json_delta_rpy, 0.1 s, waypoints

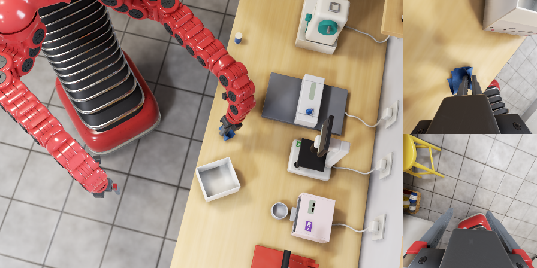R 648 -204 42, 0 0 -100, -52 -85 0, 80. L 669 295 22, -1 -23 -97, -4 -97 23, 8. Camera 1081 -95 1657, -26 18 -95, 52 86 2

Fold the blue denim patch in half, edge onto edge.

{"right": {"position": {"x": -0.4, "y": 0.3, "z": -0.3}, "rotation": {"roll": 0.0, "pitch": 0.0, "yaw": 0.5}}, "left": {"position": {"x": -0.5, "y": -4.8, "z": -0.2}, "rotation": {"roll": 7.5, "pitch": -0.7, "yaw": -0.1}, "grip": 0.22}}
